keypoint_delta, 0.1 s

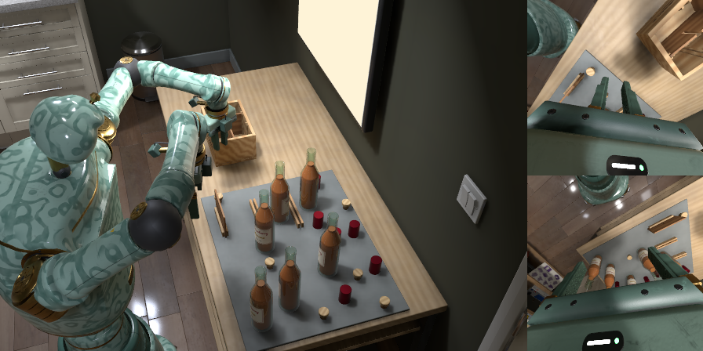R -175 980 949, 0 100 0, -2 0 100, 110. L -150 1154 1344, 1 100 0, 68 -1 73, 24. Base. Camera 2161, -1 69 72, 100 1 0

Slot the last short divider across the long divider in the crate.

R500500500 L498504461505500495495500505 B500500500
